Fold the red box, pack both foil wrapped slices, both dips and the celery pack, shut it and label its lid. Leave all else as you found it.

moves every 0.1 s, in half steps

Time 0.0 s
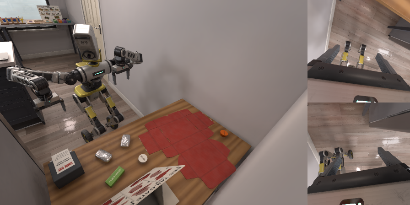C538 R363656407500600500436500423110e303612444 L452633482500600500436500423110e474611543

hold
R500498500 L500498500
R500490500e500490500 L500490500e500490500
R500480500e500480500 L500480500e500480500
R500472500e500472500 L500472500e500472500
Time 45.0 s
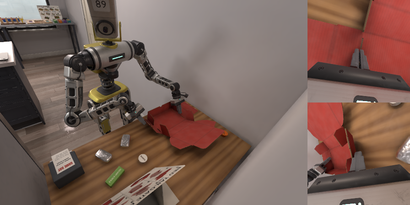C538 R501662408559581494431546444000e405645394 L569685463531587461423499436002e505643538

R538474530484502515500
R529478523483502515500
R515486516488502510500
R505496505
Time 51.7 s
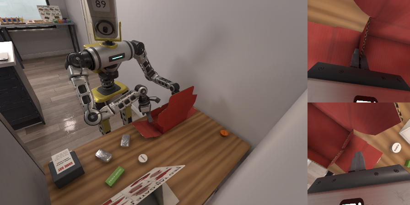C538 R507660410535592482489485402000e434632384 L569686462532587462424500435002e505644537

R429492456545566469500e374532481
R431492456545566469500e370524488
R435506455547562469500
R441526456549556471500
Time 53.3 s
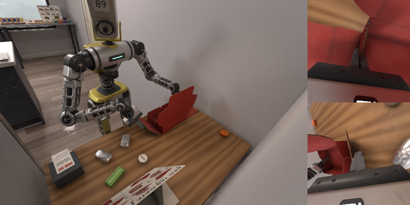C538 R499666405561579499434550444000e396645394 L569686462532587462424500435002e505644537

R541452533489502508500
R541458533486502511522
R538468530482502513500
R531478523483502515500
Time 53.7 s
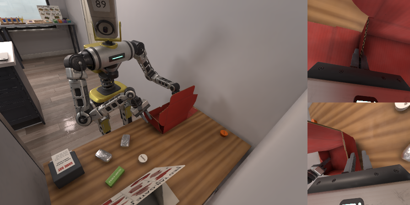C538 R507658411553584488429537440020e416646397 L570686463532587461424499435003e505644538

R519488517490500510500
hold
R506504509
hold
hold
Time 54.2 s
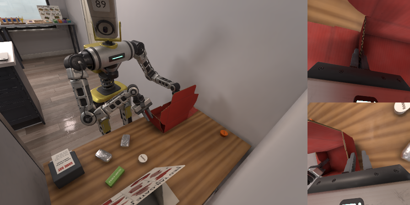C538 R508656412551585485428532439020e422645398 L570686463532587461424499436004e505643538

hold
R498508502
R493508497
R493506497 L493506495
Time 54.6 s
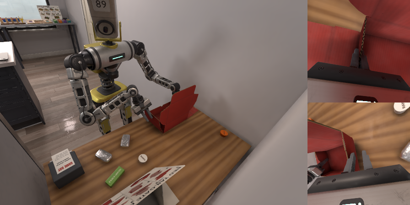C538 R507657412551585485428533439021e420646398 L570686463532587461424499435003e505644538

R498504498500500500500 L495500495
L495496497
L497492496
hold
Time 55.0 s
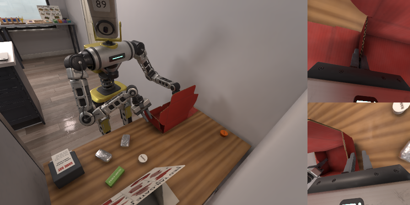C538 R507657411551585485428532439021e420646397 L570685463532587462424499435003e505644538

hold
hold
L500494498497500494500
L506494499492498491500
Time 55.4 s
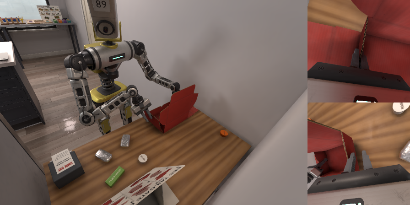C538 R507657411551585485428532439021e420646397 L571684463534585460424500435003e505643538

L506500499492498491500
L504506501493500493500
L502508502497500494500
hold
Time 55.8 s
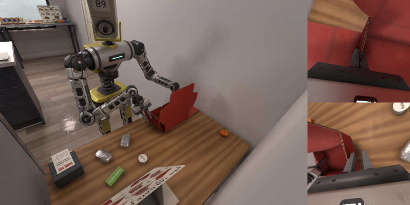C538 R507657411551585485428533439021e420646398 L572684463536583458425499434002e503644539

hold
hold
R493520483509498492478
R482538467518496487500
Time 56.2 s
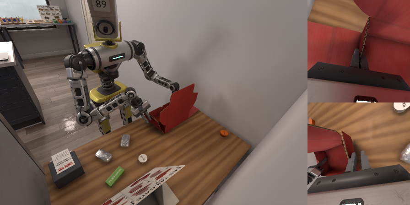C538 R506661409554584490430538440000e416646397 L572684463537583459425500434002e503644539

R468540461513496492500e420494474 L498508500500502500500
R465528464502494500500 L498510500503502504500
R473496473486484515500 L498512502505500505500
R487466486472470525500 L496512503507500505500
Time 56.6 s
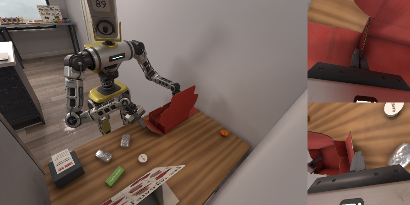C538 R499663402551586492435532432000e405644391 L572685463534586461425500434002e505644538

R518470509461450530500 L496510503
R546492530455430531500 L498508502502502502500
R561508542453422533500
R565512543454422535500
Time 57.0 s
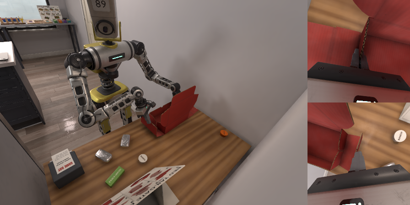C538 R509661408536592484477492403000e426636385 L572685463534586462425501434002e505643538

R565506541453422533500
R564506537455420531500
R563518531457420530500
R557532524462422527500
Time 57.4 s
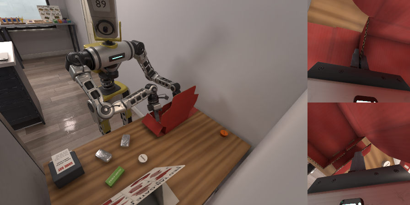C538 R523664416527592471540462417000e449625389 L572685463534586462425501434002e505643537

R543540510475442519500
R526542497490468510500
R511528496497486505500
R502510500500496500500 L496508501500502502525
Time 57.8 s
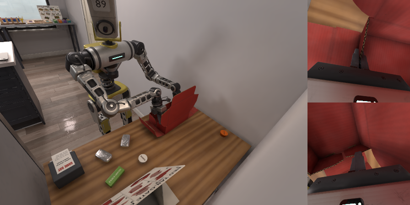C538 R527670417527591469561459432000e454621392 L572685463534586462425501434002e505643537

R502506498
R503508495
L498506500
R505510493
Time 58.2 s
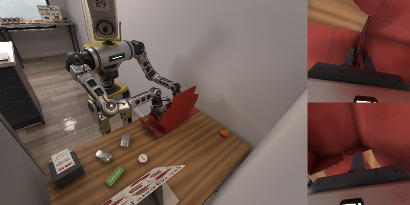C538 R528670417527591469561459432000e454622392 L572686463533586462425500434027e505643537

hold
hold
hold
R501504494 L500506500500500500500
R502500491
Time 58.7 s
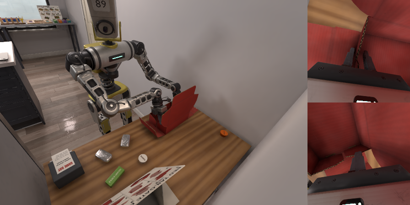C538 R528670416527591470561459432000e454621392 L572686463533587463425500434027e506643537

hold
hold
R499504496
hold
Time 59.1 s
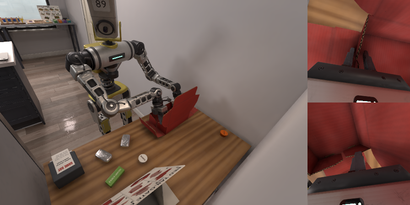C538 R529669416527591470561459432000e454621392 L572686463533587463425500434027e506643537

hold
R501502496 L498502502
R503500493 L499500504
hold
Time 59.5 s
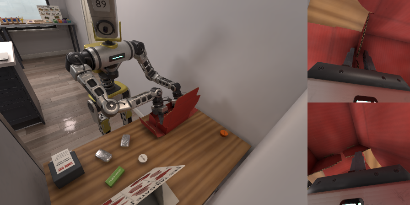C538 R529669415527591469561459432000e454621391 L572685464533587463425500434027e506643538

hold
hold
L500502500500500500472
hold
hold
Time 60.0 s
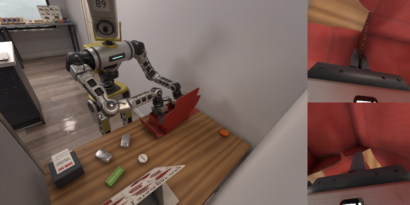C538 R529669415527591469561459432000e454621391 L572685464533587463425500434003e506643538

hold
hold
hold
R486480503510530490500
R470458503521560480500
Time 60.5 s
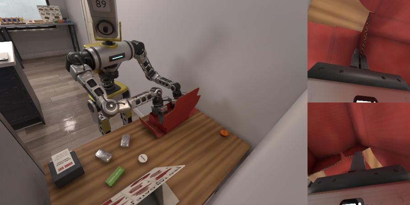C538 R528667415527591470553460425000e454622391 L572685464533587463425500434002e505643538

R451462487532568474500 L500506500
R435482467542568472500e415542457 L500508500
R427490457546568471500
R427490457546566471500
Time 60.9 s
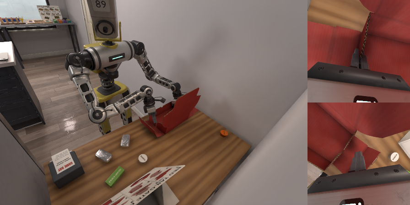C538 R515661410534592481500480402000e437630384 L572685464533587463425500434002e506643538

R429490456545566469500
R428492454546566471500
R434506451548562473500
R442524452550556472500
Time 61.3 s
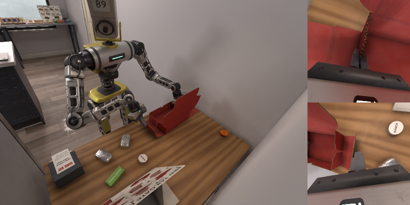C538 R499660399548587494452520414000e409638382 L572685464533587463425500434002e506643538

R453544454550548474500
R466556459547536477500
R493556485528520487500
R516552511
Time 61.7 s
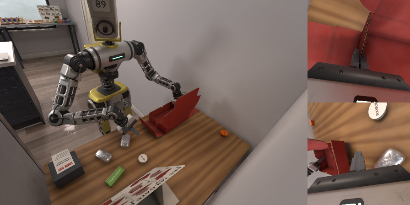C538 R492671392561579506438553442000e387639387 L572685464533587463425500434002e506643538

R529550525 L500510500
R529544525
R524516522
R522484520
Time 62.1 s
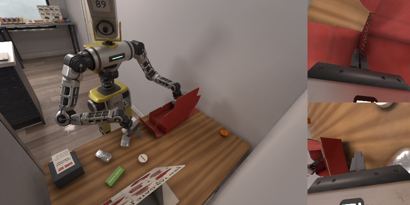C538 R498679397561579506438553442000e392644392 L572685464533587463425500434002e506643538

R524460520498502500500
R527446524496502501500
R530442529492502501500
R534446532491502504500
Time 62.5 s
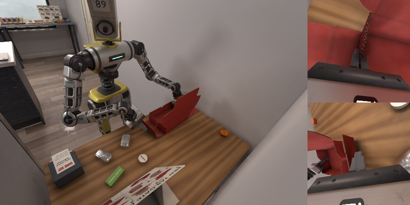C538 R503668403561579502437551441000e401645394 L572685464533587463425500434002e506643538

R539452535489502508500
R541458535486502511522
R536468532482502513500
R529478525480502514500
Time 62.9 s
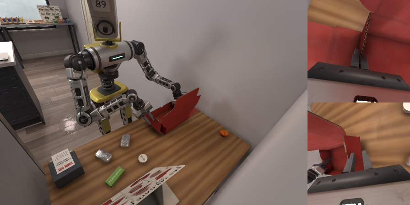C538 R511659410555583492432539437022e419645397 L572685464533587463425500434002e506643538

R517488513487502508500
hold
hold
R486510488509500494487
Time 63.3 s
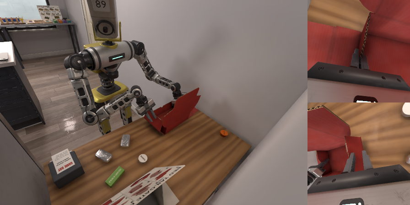C538 R513657412552585487430533436022e425644398 L572685464533587463425500434002e506643538

R467522478516500489478
R457532465518500487500e406504477
R456538461518498487500
R458546461518496487500
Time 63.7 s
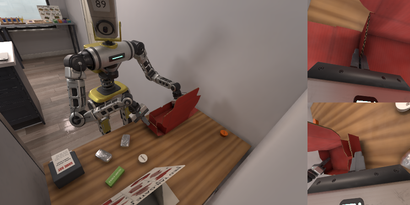C538 R505663405559580498434547441000e406645394 L572685464533587463425500434002e506643538

R463554464518498487500
R470560471518498487500
R480560481514498489500
R490538490507498495500
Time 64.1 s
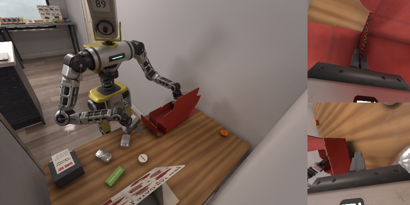C538 R498676399567574509441560447000e390643393 L572685464533587463425500434002e506643538

R497514496502500498500
hold
hold
R522472520498500502500
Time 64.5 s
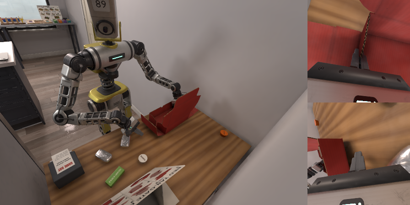C538 R497678398568573510442562447000e388643393 L572685464533587463425500434002e506643538

R540448541495500507514
R547454544493502507508
R544472539493500507520
R536476532495500507500
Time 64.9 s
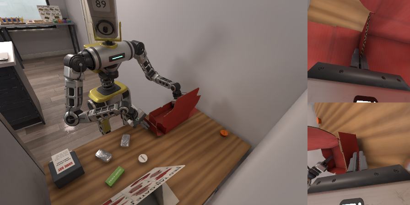C538 R506669407564577507439556445007e402647396 L572685464533587463425500434002e506643538

R531474527497500505533
R532480529498500502500
R534486530498500502516
R534496530498498502500
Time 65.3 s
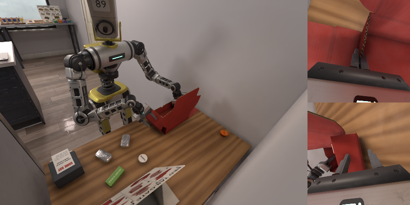C538 R513664413562578505437553444056e413647399 L572685464533587463425500434002e506643538

R536502530501498504500
R537506534503498504500
R537508534504498501508
R532514529503496504500
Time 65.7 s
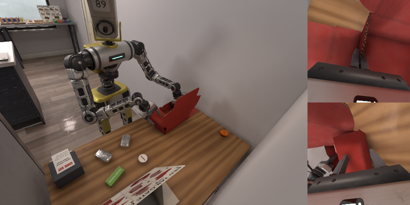C538 R521665421560580507436553444064e422647403 L572685464533587463425500434002e506643538

R524516520
R514512510501498504500
R505506503500500502500
hold
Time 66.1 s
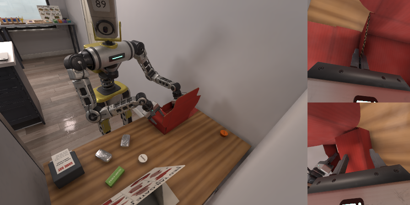C538 R525667423558581508436552443064e426647405 L572685464533587463425500434002e506643538

hold
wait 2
R500504500
hold
hold
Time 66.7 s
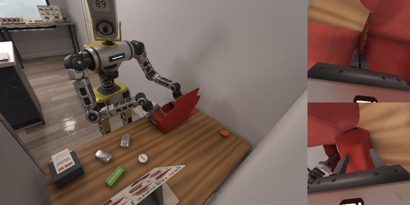C538 R524668423559581508436552443064e426647405 L572685464533587463425500434002e506643538

hold
R510510508490500512495
R517520515480500522492
R517522513476500525500
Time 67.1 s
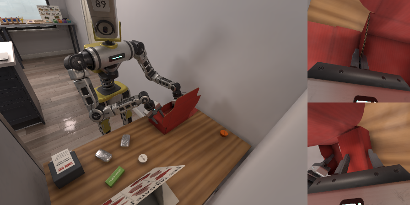C538 R526670425552586502432542440056e432646407 L572685464533587463425500434002e506643538

R509526506476502523495
R504530501473502519500e539484511
R502536502470502514486e530488511
R497538496470502512500
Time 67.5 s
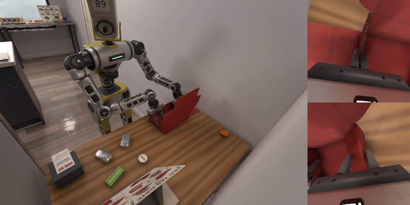C538 R527675425538590481426517435040e440642410 L572685464533587463425500434002e506643538

R498538498472502511500
R495536493474500515500
R494530491477500517500
R501518486486500511500
